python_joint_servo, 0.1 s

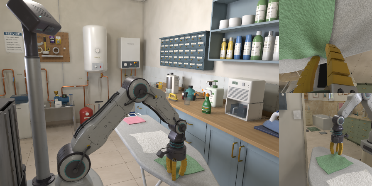R joints -3 38 100 42 -16, 498 22 888, 0 0 -100, 33 -95 0, 37. Torso joints 465. Camera 45 -656 1432, 36 91 -19, 93 -37 1
arm.servo_j([-0.049, 0.667, 1.746, 0.724, -0.283])
arm.gripper.move(0.037)
torso.move(0.465)

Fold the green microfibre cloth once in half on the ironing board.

arm.servo_j([-0.044, 0.669, 1.752, 0.719, -0.288])
arm.gripper.move(0.045)
